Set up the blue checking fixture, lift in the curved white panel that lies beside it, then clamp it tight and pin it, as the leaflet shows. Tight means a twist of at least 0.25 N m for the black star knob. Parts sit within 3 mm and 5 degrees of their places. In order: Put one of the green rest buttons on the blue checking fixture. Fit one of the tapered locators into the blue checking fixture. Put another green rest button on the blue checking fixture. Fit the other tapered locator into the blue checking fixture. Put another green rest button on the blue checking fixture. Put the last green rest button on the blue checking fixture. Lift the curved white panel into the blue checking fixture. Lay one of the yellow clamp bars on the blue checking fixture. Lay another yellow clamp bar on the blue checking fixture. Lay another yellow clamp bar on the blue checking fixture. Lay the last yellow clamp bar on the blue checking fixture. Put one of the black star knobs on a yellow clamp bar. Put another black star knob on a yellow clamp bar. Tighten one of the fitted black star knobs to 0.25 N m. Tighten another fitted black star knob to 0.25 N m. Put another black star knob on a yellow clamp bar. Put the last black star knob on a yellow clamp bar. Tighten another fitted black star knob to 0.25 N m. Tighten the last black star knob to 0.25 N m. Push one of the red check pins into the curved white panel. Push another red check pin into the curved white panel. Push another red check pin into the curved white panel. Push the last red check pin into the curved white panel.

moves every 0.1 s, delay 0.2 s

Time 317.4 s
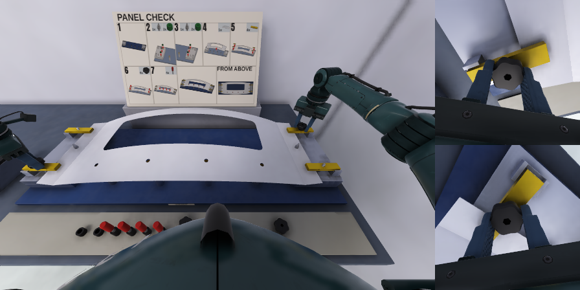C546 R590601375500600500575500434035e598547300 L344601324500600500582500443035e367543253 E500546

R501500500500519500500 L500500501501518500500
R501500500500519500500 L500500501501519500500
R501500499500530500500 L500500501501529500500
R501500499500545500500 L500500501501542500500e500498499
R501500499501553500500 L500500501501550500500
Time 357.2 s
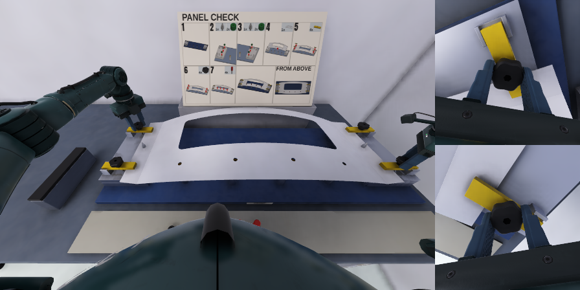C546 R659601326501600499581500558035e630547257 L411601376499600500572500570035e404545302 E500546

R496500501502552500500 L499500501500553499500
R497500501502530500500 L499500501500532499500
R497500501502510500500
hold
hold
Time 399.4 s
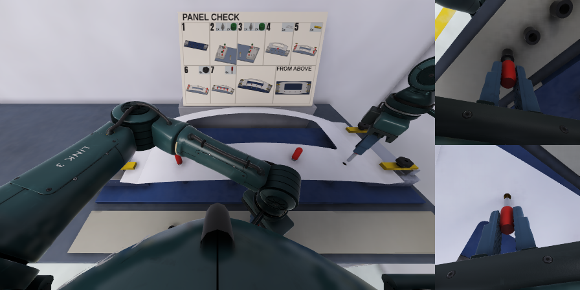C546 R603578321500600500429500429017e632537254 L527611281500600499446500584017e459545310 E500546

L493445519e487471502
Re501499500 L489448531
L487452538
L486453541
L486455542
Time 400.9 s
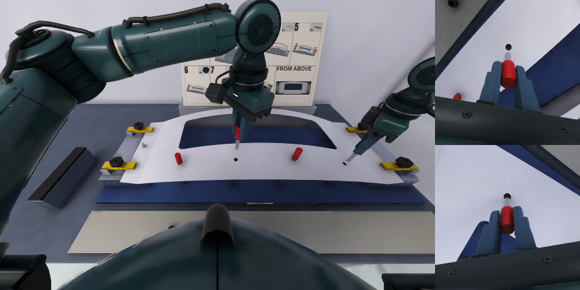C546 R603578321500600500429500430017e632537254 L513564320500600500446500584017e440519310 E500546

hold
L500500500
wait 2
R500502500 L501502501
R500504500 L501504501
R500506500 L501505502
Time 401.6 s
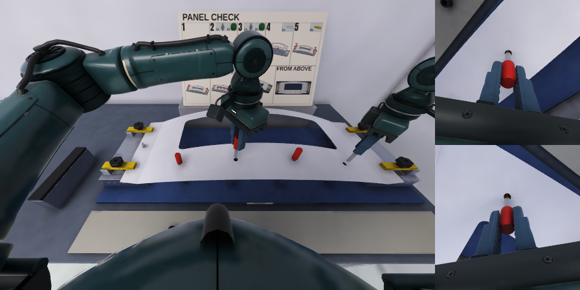C546 R603578321500600500429500429017e632537254 L513571320500600500446500584017e439523311 E500546

R500506501 L501505502
R500505501 L501505502
R500505500 L501506501
R500505500 L501505501
R500505500 L501505500
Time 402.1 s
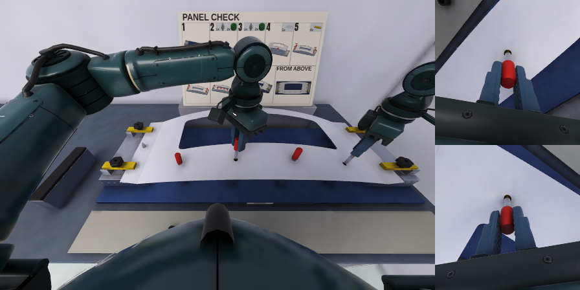C546 R603581322500600500429500429017e632538253 L513574321500600500446500584017e440525311 E500546

R500505500 L500505500
R500506500 L500506500
R501506500 L500506500
R501505500 L500506500
R500505500 L500505500
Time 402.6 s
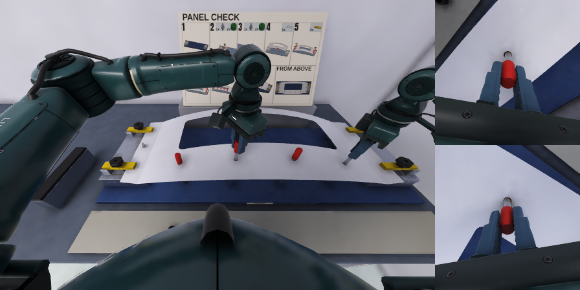C546 R603584322500600500429500430017e632538253 L514576321500600500446500584017e440526311 E500546

R500505500 L500505500
R500506500 L500505500
R500506500 L500506500
R500506500 L500506500
R500505500 L500505500
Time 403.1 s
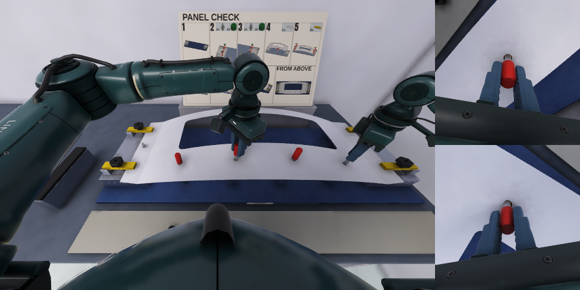C546 R603587322500600500429499430017e633538253 L514580321500600500446500584017e440528312 E500546

R500505500 L500505500
R500505500 L500506500
R500505500 L500506500
R500505500 L500505500
hold
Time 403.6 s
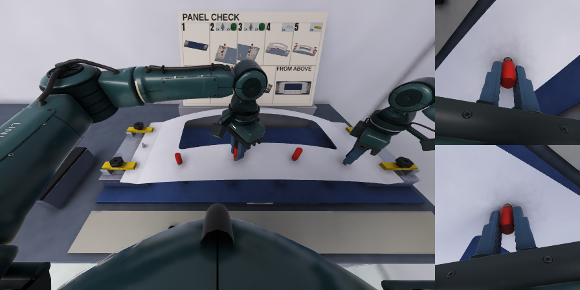C546 R603590322500600500429500430017e633539253 L514583321500600500446500584017e440530312 E500546

hold
R500500500
hold
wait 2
R500501501500500500515 L500501500500500500515
L500501500500500500514
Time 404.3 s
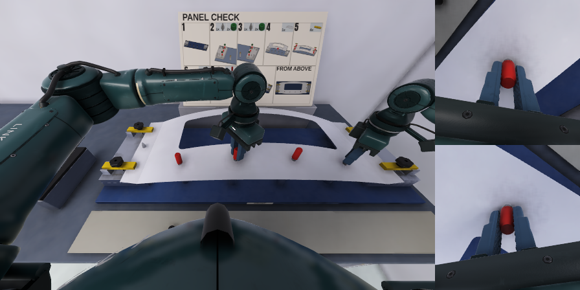C546 R603590322500600500429500430017e633539253 L514584321500600500446500584017e440530312 E500546

R500500500
hold
hold
R500495500 L500493500
R500487500 L500483500
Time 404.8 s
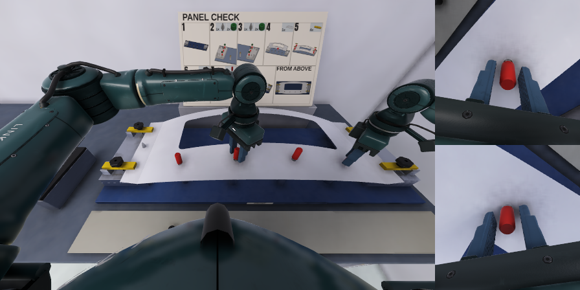C546 R603591322500600500429500430032e633539253 L514584321500600500446500584031e440530312 E500546

R500472500 L499470500
R499457500 L496461500
R499448500 L486463500
R499447500 L474472500
R499458500 L461483501e463491494
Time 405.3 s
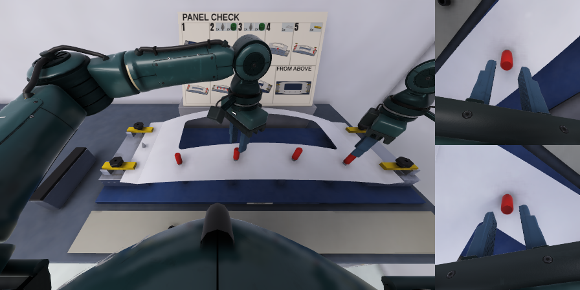C546 R603574322500600500429500430032e632537255 L511569321500600500446500584031e438523311 E500546

R499472500 L450489501
R500486500 L442493500
L439494500
L439494500
L441494500
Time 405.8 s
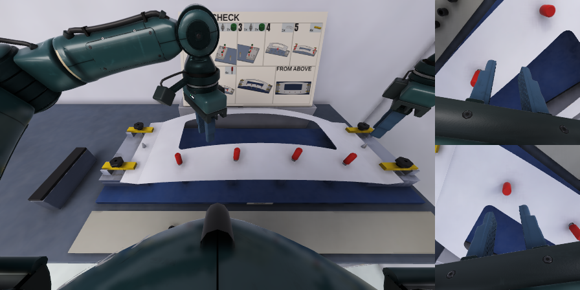C546 R603561322500600500429500429032e631535258 L485563321500600500446500584031e414522305 E500546

L450495500e460502476
L459496501e470500479
L470497501
L478499500
L486500500
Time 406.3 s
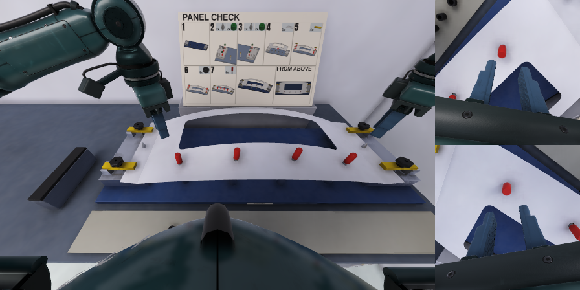C546 R603560322500600500429500429032e631535258 L461560321500600500446500584031e394524294 E500546

hold
hold
hold
hold
hold
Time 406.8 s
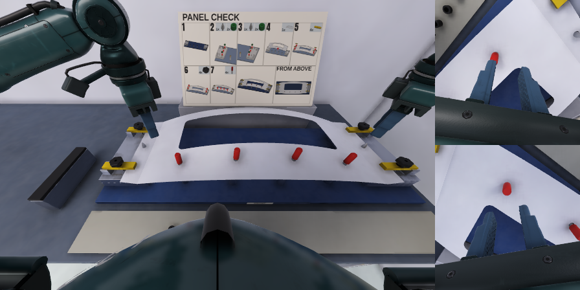C546 R603561322500600500429500429032e631535258 L457560321500600500446500584031e391525292 E500546

hold
hold
hold
hold
hold
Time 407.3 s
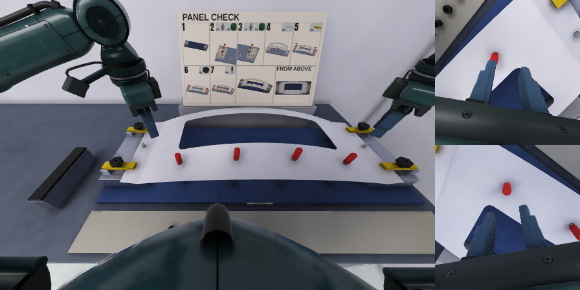C546 R603561322500600500429500429032e631535258 L457560321500600500446500584031e392524292 E500546

hold
hold
hold
hold
hold
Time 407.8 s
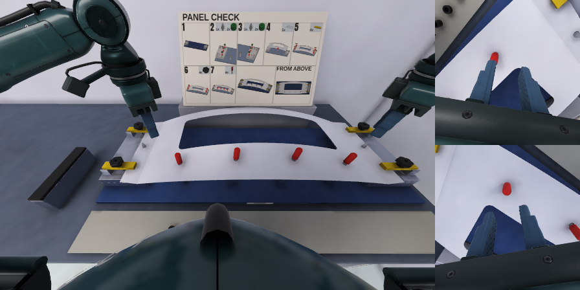C546 R603561322500600500429500429032e631535258 L457560321500600500446500584031e392524292 E500546

done
